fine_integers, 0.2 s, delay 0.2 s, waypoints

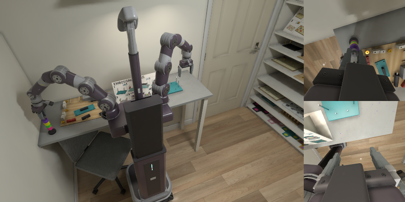R 230 -470 275, 0 0 -100, 0 -100 0, 94. L 269 659 181, 8 16 -98, 90 -44 0, 23. Base. Camera -912 182 1094, 73 -22 -65, -33 -94 -5
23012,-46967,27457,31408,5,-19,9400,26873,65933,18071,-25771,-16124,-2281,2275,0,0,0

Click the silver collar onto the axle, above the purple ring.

23029,-47034,27427,31413,5,-10,9400,26873,65933,17471,-25767,-16120,-2282,44,37,58,1
